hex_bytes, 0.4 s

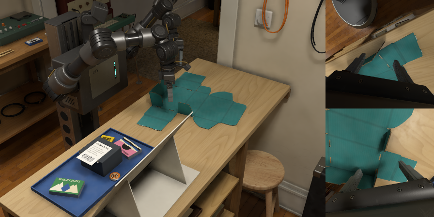R 20 928 1496, 5 100 0, 3 0 -100, 104. L 34 920 1768, 0 98 -20, 97 5 23, 79. Base. Camera 1879, -1 56 83, 100 1 0

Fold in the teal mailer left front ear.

7A77D48097C8805BA30448D576782B896789AA7482800800800
